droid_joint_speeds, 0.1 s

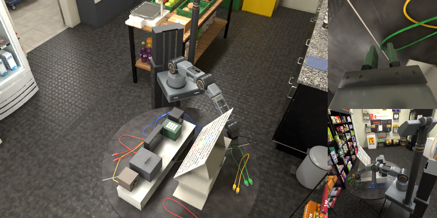R joints -15 74 52 17 45 118, 664 201 48, 11 24 -96, 91 -41 0, 27. Torso joints 520. Base. Camera 1545 -642 1535, -66 24 -72, 33 94 1

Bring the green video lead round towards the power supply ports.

[-0.01, 0.12, -0.11, -0.11, 0.01, 0.08, 0.72, 0.000, 0.000, 0.000, 0.00]
